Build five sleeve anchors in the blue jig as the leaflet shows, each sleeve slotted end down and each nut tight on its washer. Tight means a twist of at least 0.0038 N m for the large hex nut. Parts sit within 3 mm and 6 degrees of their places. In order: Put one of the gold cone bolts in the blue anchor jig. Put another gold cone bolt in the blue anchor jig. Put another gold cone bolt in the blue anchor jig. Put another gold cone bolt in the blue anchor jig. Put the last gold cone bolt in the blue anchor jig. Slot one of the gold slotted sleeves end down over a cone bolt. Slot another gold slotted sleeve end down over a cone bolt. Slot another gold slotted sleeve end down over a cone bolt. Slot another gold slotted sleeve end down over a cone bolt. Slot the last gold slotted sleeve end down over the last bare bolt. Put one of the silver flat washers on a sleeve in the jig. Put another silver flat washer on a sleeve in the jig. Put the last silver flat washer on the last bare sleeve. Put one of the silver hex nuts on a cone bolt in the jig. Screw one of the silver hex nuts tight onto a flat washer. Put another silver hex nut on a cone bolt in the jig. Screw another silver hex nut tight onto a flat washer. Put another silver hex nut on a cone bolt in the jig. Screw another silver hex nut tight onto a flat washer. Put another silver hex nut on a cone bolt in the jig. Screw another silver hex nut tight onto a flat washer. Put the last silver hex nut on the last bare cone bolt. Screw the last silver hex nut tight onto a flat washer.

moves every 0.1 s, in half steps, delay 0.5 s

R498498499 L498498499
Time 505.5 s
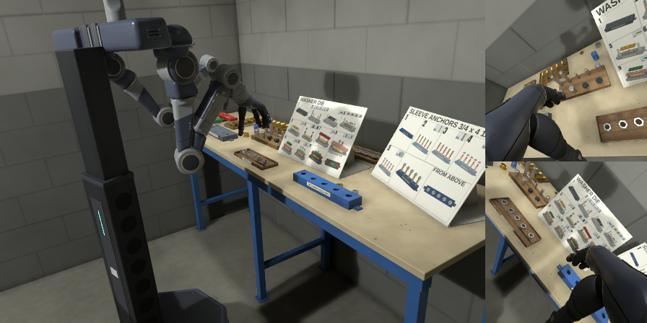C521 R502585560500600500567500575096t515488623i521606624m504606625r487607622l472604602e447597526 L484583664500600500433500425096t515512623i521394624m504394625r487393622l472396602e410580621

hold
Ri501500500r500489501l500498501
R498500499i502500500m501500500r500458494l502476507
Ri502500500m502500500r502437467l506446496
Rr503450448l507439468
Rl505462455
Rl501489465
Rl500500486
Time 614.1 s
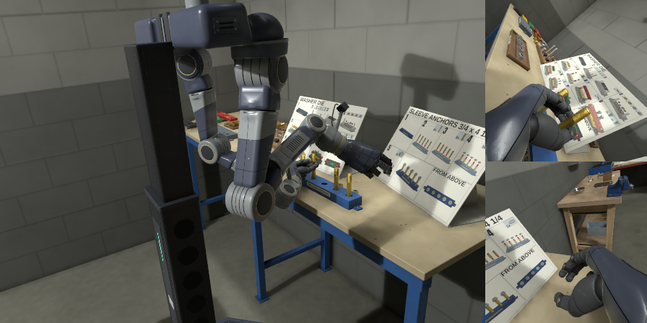C521 R593601487563567540553500415025t515527624i524567626m507567625r490540566l479539559e497594435 L558626559589497545545502411009t515465624i523440625m506441625r490457556l478458551e468597545

hold
hold
hold
hold
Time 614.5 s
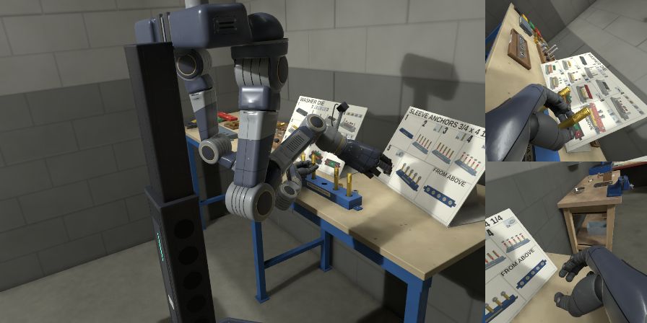C521 R593601487563567540553500415025t515527624i524567626m507567625r490540566l479539559e497594435 L558627559589497545545502411009t515465624i523440625m506441625r490457556l478458551e469597545

hold
Lt501488496i500505499m500506498
Lt501489497
L496498499t500494498i500503499m500503499
L496496499t501500500i499500500m499500500
Lt500501500i499498500m500499500
L498498500t500502500i500497500m500497500
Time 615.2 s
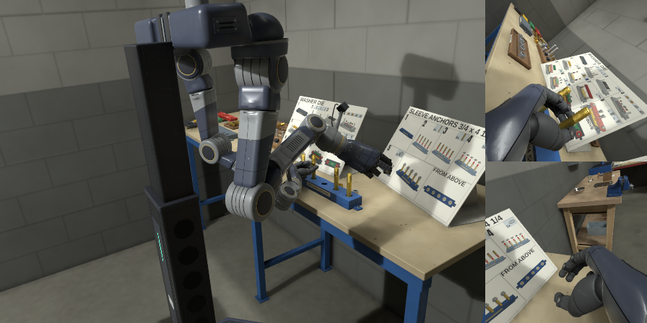C521 R593601487563567540553500415025t515527624i524567626m507567625r490540566l479539559e497594435 L558627559589497545545502411009t515465624i523440625m506441625r490457556l478458551e469597545

Lt500504500i500497500m500496500r500500501l500500501
Lt500504500r500501502l501502502
hold
Li500499500m500499500r500500503l501502503
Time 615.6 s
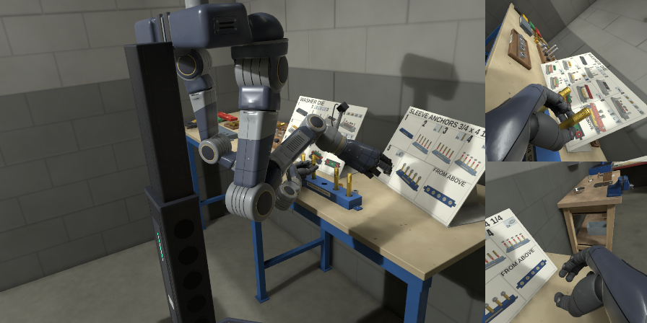C521 R593601487563567540553500415025t515527624i524567626m507567625r490540566l479539559e497594435 L558627559589497545545502411011t515466624i524440625m506440625r490457556l478458551e468597545

Lt500505500i501495500m500495500r500501503l501502503
Ll500501505
L493498497t500506500i500494500m500495500r500502504
L486496495m500497500
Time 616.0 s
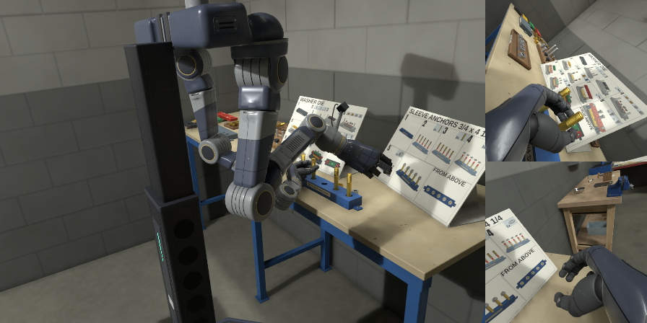C521 R593601487563567540553500415025t515527624i524567626m507567625r490540566l479539559e497594435 L558627559589497545545502411018t515470624i523437625m506436625r490458557l478459552e468597545

L481494490i500498500r500501503l501500502
L474492487r500500502
L470490486
L466488487498500500500r500499501
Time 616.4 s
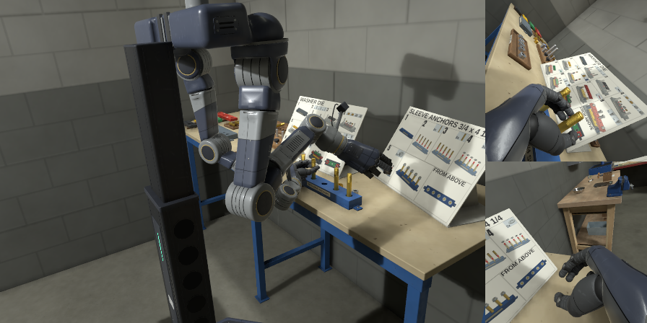C521 R593601487563567540553500415025t515527624i524567626m507567625r490540566l479539559e497594435 L558627559589497545545502411026t515473624i524433625m506432625r490459561l479462556e468597545

L464480494497500505500r500499501
L462472505496498509500
L462464515493498512500r500500501
L460454524491498514500
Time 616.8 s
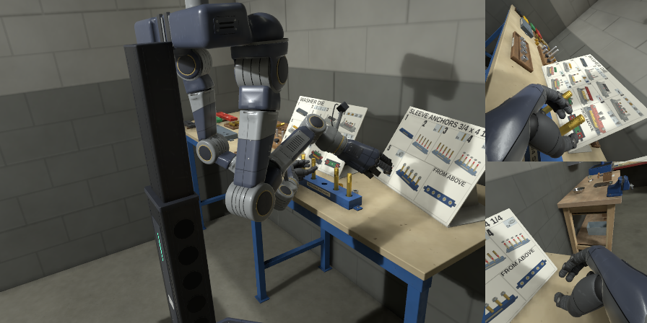C521 R593601487563567540553500415025t515527624i524567626m507567625r490540566l479539559e497594435 L554625557589497545545502411032t515477624i524429625m506429625r490460565l479462559e464597546

L463452533490498517500
L467456543488496519500
L473464551487496522500
L480474562487496522500
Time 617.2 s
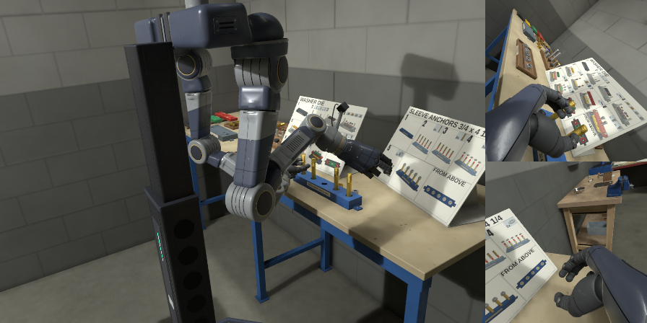C521 R593601487563567540553500415025t515527624i524567626m507567625r490540566l479539559e497594435 L547622556589502545545502411032t515477624i524429625m506429625r490460566l479461559e457597549

L486482571487496524500t501498500i500501500m500501500e466490502
L490488578487496524500t501493499i500503499m500504499r500500498l500499499
L492490582485496524500t500499500i500501500m500501500r499500500l500499500
L491492584485496524500t500495499i500503500m500503499r500500499l500499499
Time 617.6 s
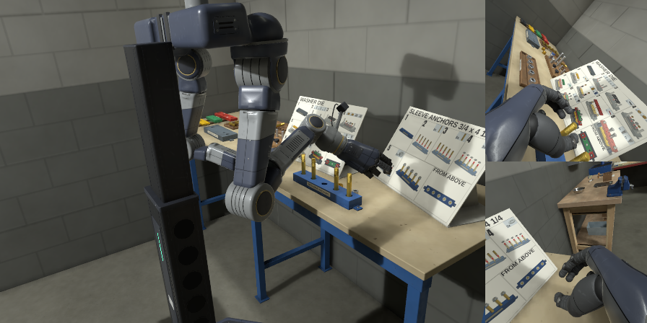C521 R593601487563567540553500415025t515527624i524567626m507567625r490540566l479539559e497594435 L539613563587518546547500412032t515477624i524429625m506429625r490460566l479461559e443595552

R498500499 L491492584486498526500t500501500i500499500m500500501r500500501l500500501
L493492584486498526500t500496500i500502500m500502500r500500499l500500499
L493492578485496524500t500501500i499500500m500499500r500500501l500500501
L494494569489496521500t500496499i500503500m500502499r500500499l500500499
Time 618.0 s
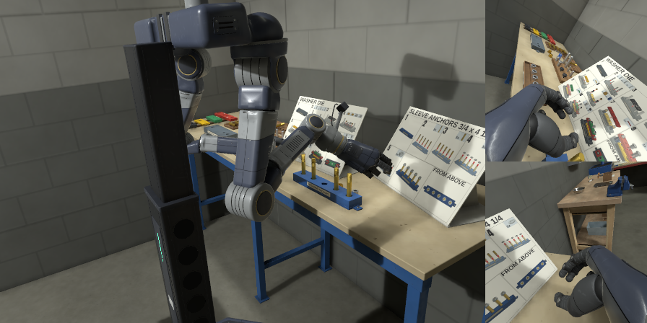C521 R593601487563567540553500415025t515527624i524567626m507567625r490540566l479539559e497594435 L536609579581538545549500413029t515475624i524431625m506431625r490460566l479461559e435593552

L496496552492498516500t500502500i500501500m500500501r500500501l500500501
L496496534494498512500t500502501
L496496519497498505500
L497498507499500502500
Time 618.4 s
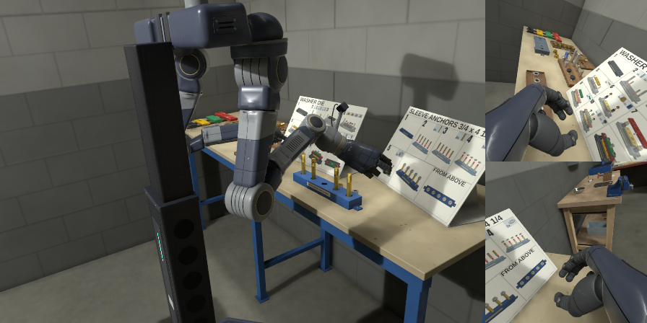C521 R593601487563567540553500415025t515527624i524567626m507567625r490540566l479539559e497594435 L534608598570558541551499414025t515472624i524432625m506432625r490460565l479461559e437594547

Lm500500499
hold
hold
L498500499 B500501500
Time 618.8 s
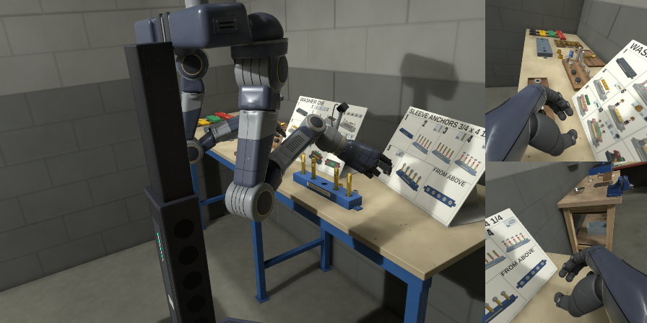C521 R593602487563567540553500415025t515527624i524567626m507567625r490540566l479539559e497594435 L534608610561570538553500415023t515472624i524434625m506433626r490460566l478461559e446596545

B500505500
B500512500
B501518500
B501523500
B501529500
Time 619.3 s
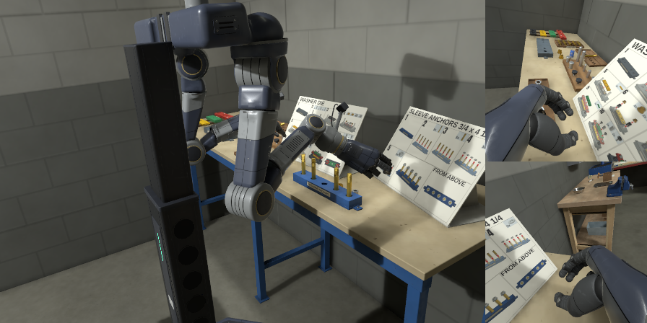C521 R593601487563567540553500415025t515527624i524567626m507567625r490540566l479539559e497594435 L534608611560571537553500415025t515473624i524434625m506433625r490460566l478461560e447596545

B501534500
B502539499
B502544499
B502549500
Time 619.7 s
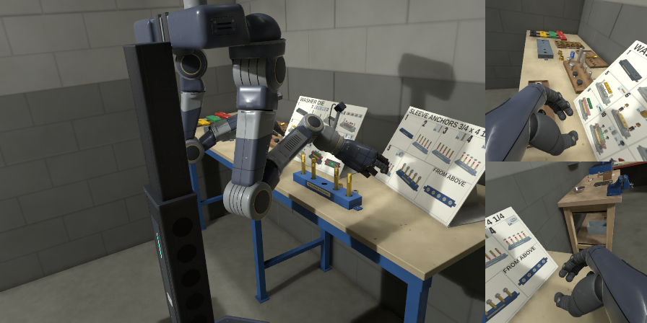C521 R591602490563567540553501415025t515527624i524567626m507567625r490540566l479539559e495594439 L532608614560571537553500415025t515473624i524434625m506433625r490460566l478461560e444596549

B502552500
B502556500
B502559499
B502562499
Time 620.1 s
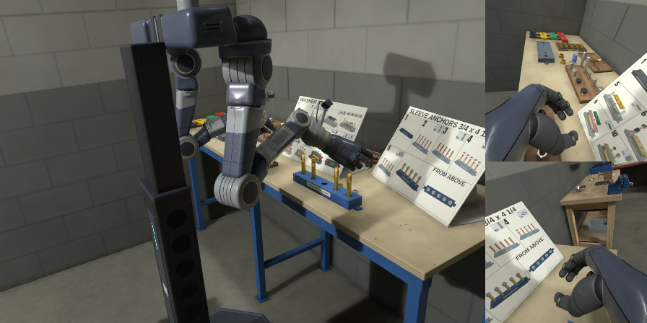C521 R585602504563567540553501415025t515527624i524567626m507567625r490540566l479539559e488594452 L525608628560571537553500415025t515473624i524434625m506433625r490460566l478461560e438596562

B503565500
B503567500
B503567499
B502568499
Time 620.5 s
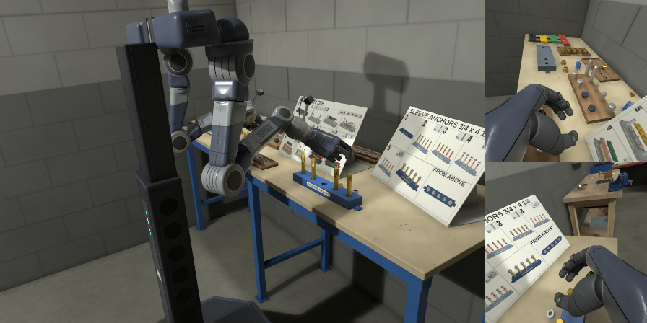C521 R574602525563567540553501415025t515527624i524567626m507567625r490540566l479539559e478594473 L515608649560571537553500415025t515473624i524434625m506433625r490460566l478461560e427596583

B502569500
B503569500
B503567499
B503566499
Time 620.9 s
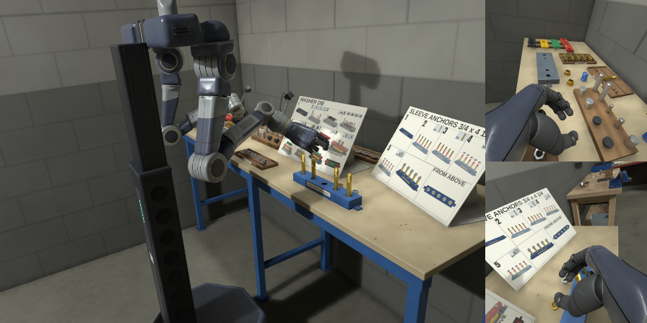C521 R561602550563567540553500415025t515527624i524567626m507567625r490540566l479539559e465594499 L502608675560571537552500415025t515473624i524434625m506433625r490460566l478461560e415596608

B502565500
B502563500
B502560499
B503556499
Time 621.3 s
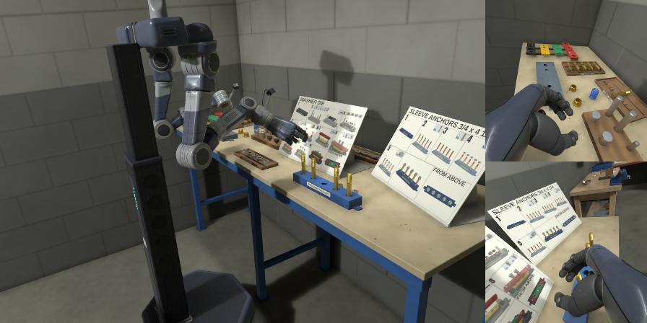C521 R547601578563567539552500415025t515527624i524567626m507567625r490540566l479539559e451594526 L488608702560571537552500415025t515473624i524434625m506433625r490460566l478461560e401596636

B502553500
B502549500
B502544500
B502539500
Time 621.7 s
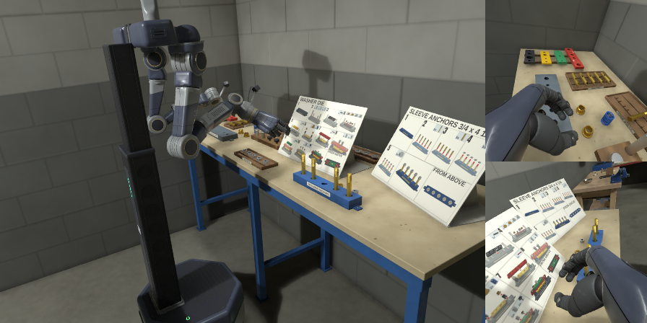C521 R535601604563567539552500415025t515527624i524567626m507567625r490540566l479539559e438594552 L475608728560571537552500415025t515473624i524434625m506433625r490460566l478461560e388596662

R499500496500500500500 B501535499
B501530499
B501524500
B501518500
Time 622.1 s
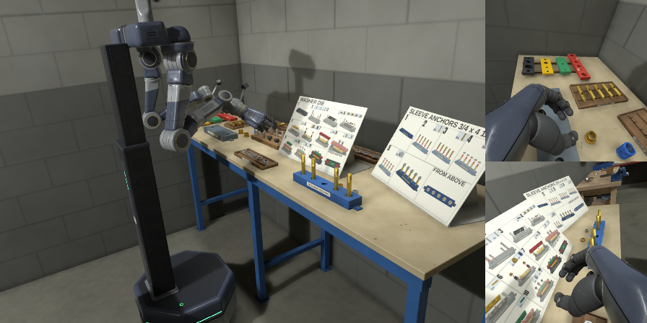C521 R523601627563567539552500415025t515527624i524567626m507567625r490540566l479539559e425594578 L464608752560571536552500415025t515473624i524434625m506433625r490460566l478461560e375596688

B500512500
B500506500
B502503500
B509505500
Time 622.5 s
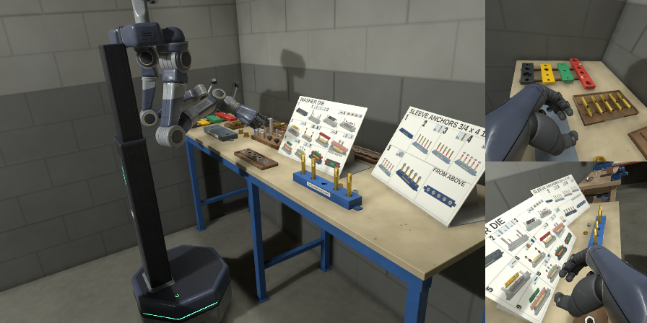C521 R517601639564567539552500415025t515527624i524567626m507567625r490540566l479539559e420594588 L458608764561571536552500415025t515473624i524434625m506433625r490460566l478461560e371596698

B518509500
B528515500
B537520500
B544524500
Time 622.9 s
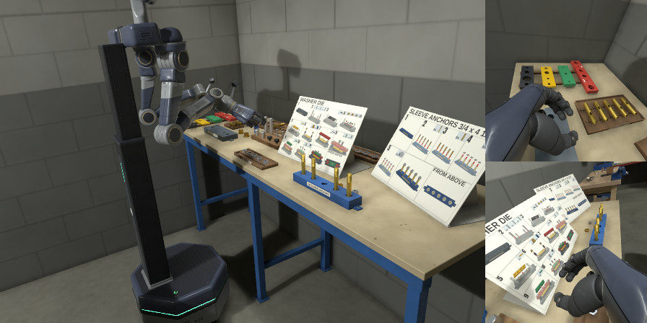C521 R514601645564567539552500415025t515527624i524567626m507567625r490540566l479539559e418594593 L455608769561571536552500415025t515473624i524434625m506433625r490460566l478461560e368596703

B549526500
B553528500
B556530500
B557531500
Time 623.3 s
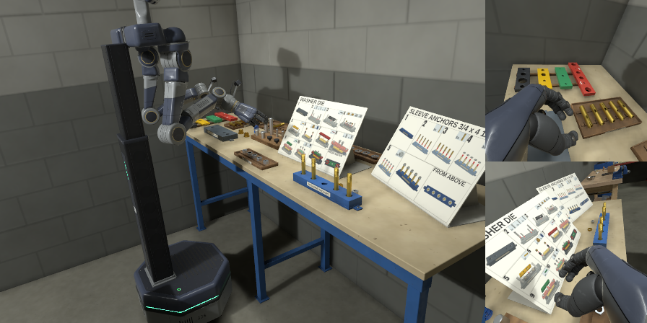C521 R520601652564566539552500415025t515527624i524567626m507567625r490540566l479539559e425594604 L461607777561570537552500415025t515473624i524434625m506433625r490460566l478461560e375596714

B557530500
R498498500 B555529500
B550527500
B544524500
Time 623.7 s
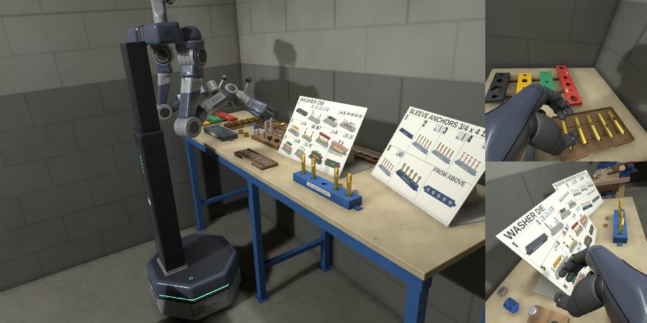C521 R532601672564567539552500415025t515527624i524567626m507567625r490540566l479539559e436594620 L474608796560571537552500415025t515473624i524434625m506433625r490460566l478461560e386596730

B538520500
B530516500
B521511500
B511506500
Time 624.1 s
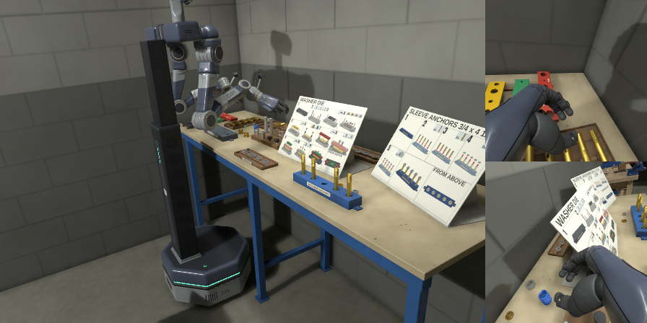C521 R548602696563567539552500415025t515527624i524567626m507567625r490540566l479539559e452594644 L490608820560571536552500415025t515473624i524434625m506433625r490460566l478461560e402596754

hold
hold
hold
hold
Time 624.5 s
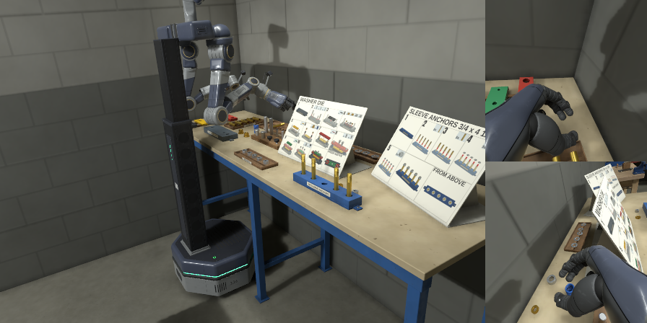C521 R559601712563567539552500415025t515527624i524567626m507567625r490540566l479539559e462593660 L500608837560571536552500415025t515473624i524434625m506433625r490460566l478461560e412596771

hold
hold
hold
hold
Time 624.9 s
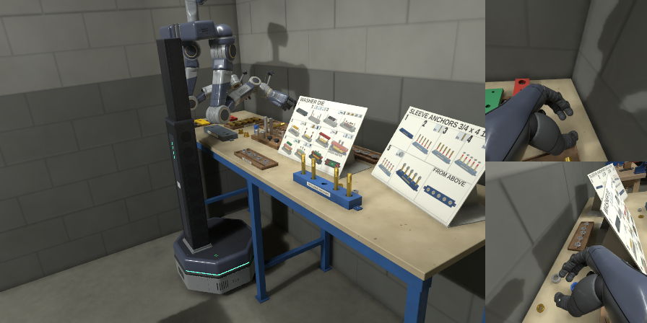C521 R560601714564567539552500415025t515527624i524567626m507567625r490540566l479539559e464593663 L502608839561571537552500415025t515473624i524434625m506433625r490460566l478461560e414596773

hold
hold
R496502509499500502500
R495506522497500505500
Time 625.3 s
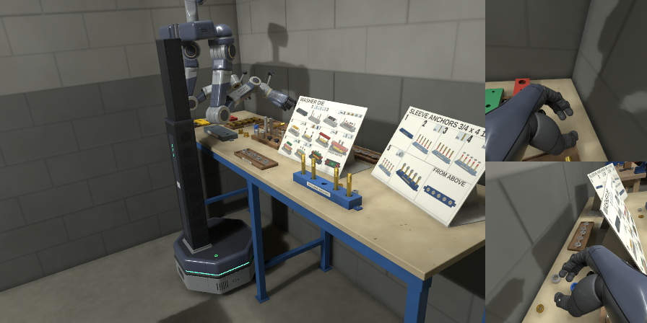C521 R561602714563567539552500415025t515527624i524567626m507567625r490540566l479539559e464594663 L502608839560571536552500415025t515473624i524434625m506433625r490460566l478461560e414596773

R492510537494500510500
R488514552491498514500
R482518566488498517500
R481520576486498520500
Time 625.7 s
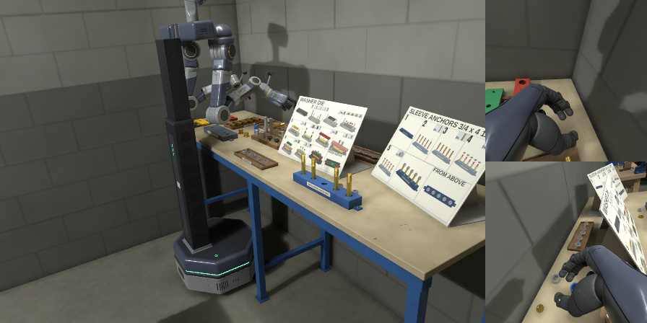C521 R560601714563567539552500415025t515527624i524567626m507567625r490540566l479539559e464594664 L502608839560571537552500415025t515473624i524434625m506433625r490460566l478461560e414596773

R481522578487500522500
R481522578487500522500
R481522578487498522500
R481522578487498522500
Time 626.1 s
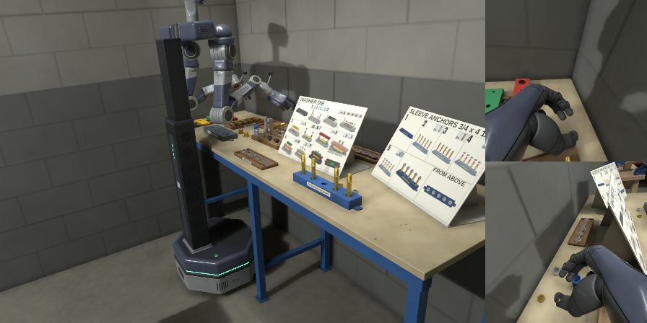C521 R559604722558573536552500415025t515527624i524567626m507567625r490540566l479539559e469596670 L502608839560571537552500415025t515473624i524434625m506433625r490460566l478461560e414596773

R481522578487498522500
R483522578487498522500
R484524573487498522500
R486526565488498519500
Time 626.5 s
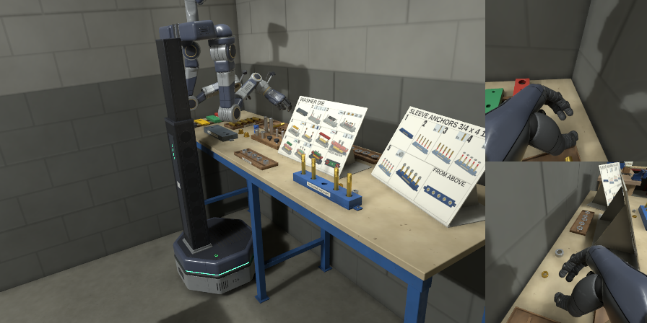C521 R555610739546584528553500415025t515527624i524567626m507567625r490540566l479539559e478597687 L502608839560571537552500415025t515473624i524434625m506433625r490460566l478461560e414596773

R488530554490498517500
R490534545491498514500
R492536535495500514500e502476543
R492538527494500512500
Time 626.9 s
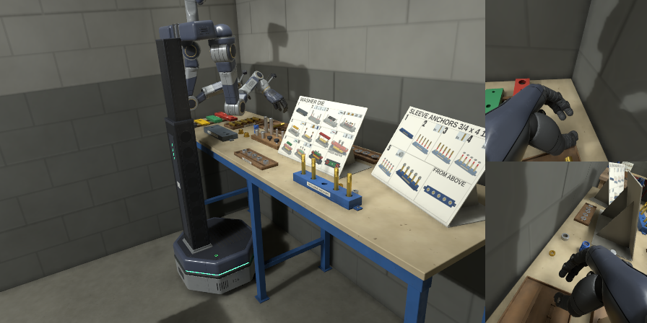C521 R551615757531593519554499416025t515527624i524567626m507567625r490540566l479539559e485593705 L502608839560571537552500415025t515473624i524434625m506433625r490460566l478461560e414596773

R493534524494498510500
R496528519496498507500
R498520511499500506500
R499512504499500504500
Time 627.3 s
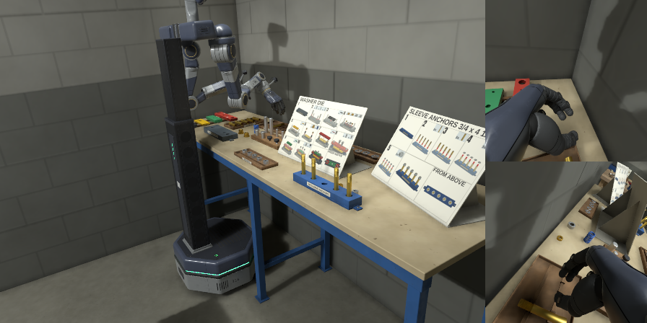C521 R548622770518598510555499416025t515527624i524567626m507567625r490540566l479539559e488587719 L502608839560571537552500415025t515473624i524434625m506433625r490460566l478461560e414596773

R499504502
hold
hold
hold
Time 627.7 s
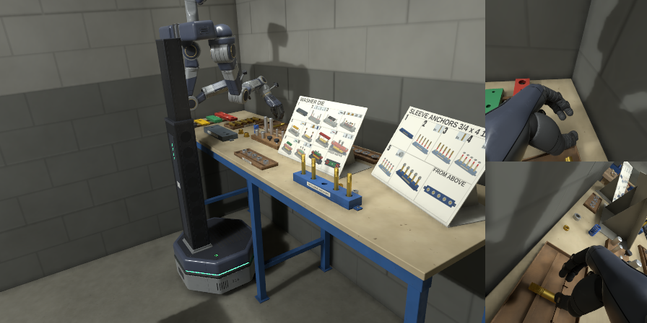C521 R546630776510599506555499417025t515527624i524567626m507567625r490540566l479539559e489582726 L502608839560571537552500415025t515473624i524434625m506433625r490460566l478461560e414596773

hold
hold
hold
R501498496
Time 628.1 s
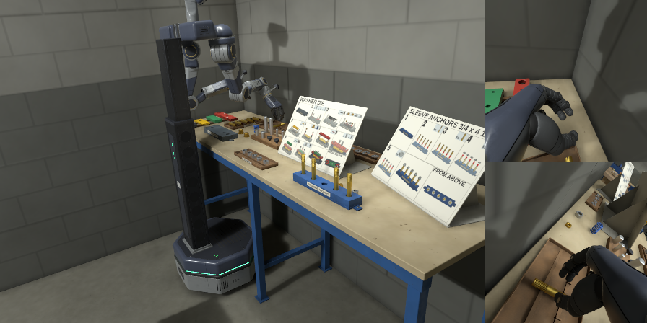C521 R546632777508600505555500417025t515527624i524567626m507567625r490540566l479539559e490581728 L502608839560571537552500415025t515473624i524434625m506433625r490460566l478461560e414596773

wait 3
R498502499
R498506499
R498510499
R500514498
R500518498
R498522499
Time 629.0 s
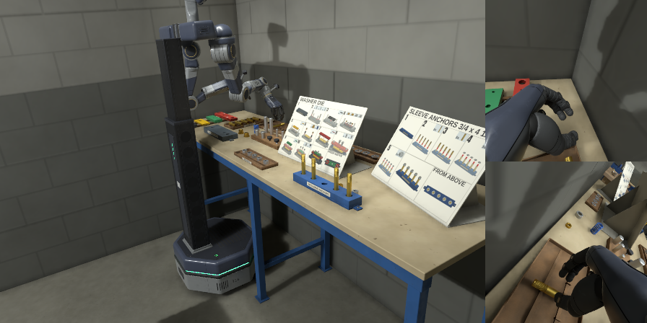C521 R547632776508600505555500417025t515527624i524567626m507567625r490540566l479539559e490581727 L502608839560571536552500415025t515473624i524434625m506433625r490460566l478461560e414596773

R498522499
R498522499
R500518498
R500516498
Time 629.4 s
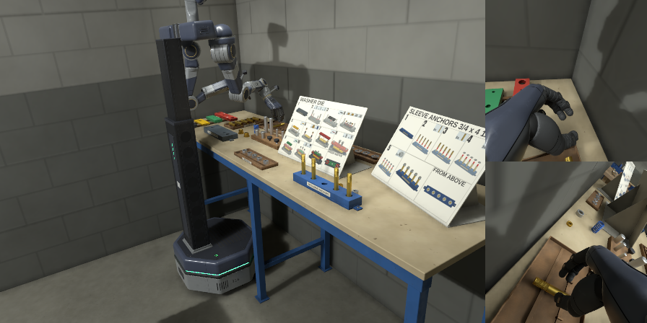C521 R546634777508600505555500417025t515527624i524567626m507567625r490540566l479539559e490581728 L502608839560571536552500415025t515473624i524434625m506433625r490460566l478461560e414596773

R500512498
R500510498
R500506498
R499502496
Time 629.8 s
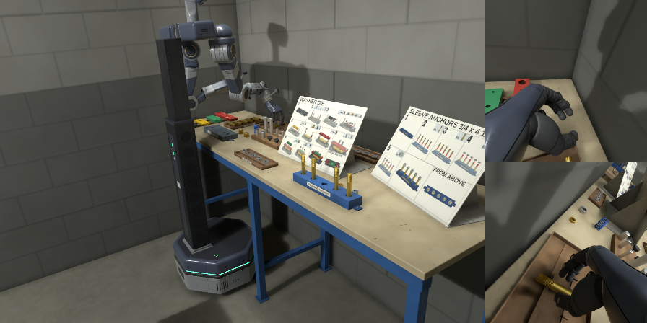C521 R546640777508600505555500417025t515527624i524567626m507567625r490540566l479539559e490580728 L502608839560571536552500415025t515473624i524434625m506433625r490460566l478461560e414596773

hold
hold
Rt500505500i500495500m500496500
Rt500506500
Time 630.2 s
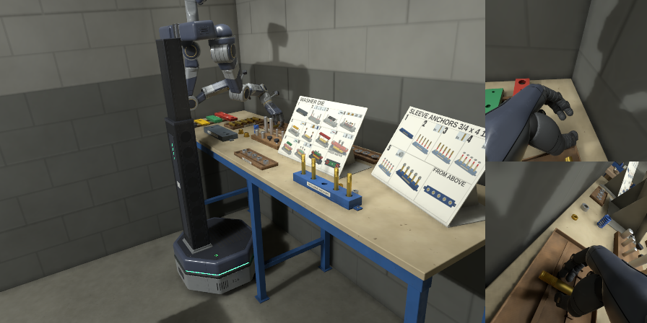C521 R546643777508600505555500417025t515527624i524567626m507567625r490540566l479539559e491580729 L502608839560571536552500415025t515473624i524434625m506433625r490460566l478461560e414596773

Ri500494500m500495500
Rt500505500i500494500m500495500
Rt500499500i500494500m500495500
Ri500498500m500495500
Rm500495500
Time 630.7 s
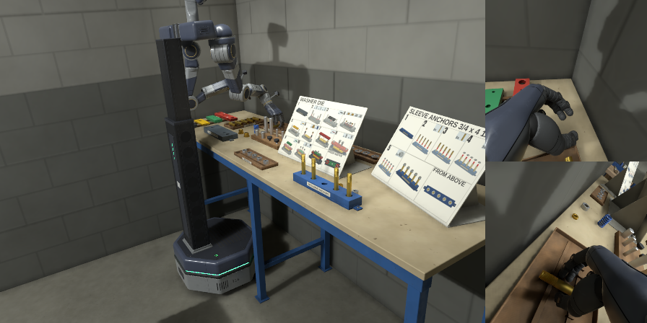C521 R546643777508600505555500417023t515528624i524566626m507566625r490540566l479539559e491580729 L502608839560571536552500415025t515473624i524434625m506433625r490460566l478461560e414596773

Rt500502499i500498499m499500500
R498500499t501508498i499495499m499498499
Rt501514497i499493498m499496498r500500497l500500498
Rt501516495i498491497m500494497
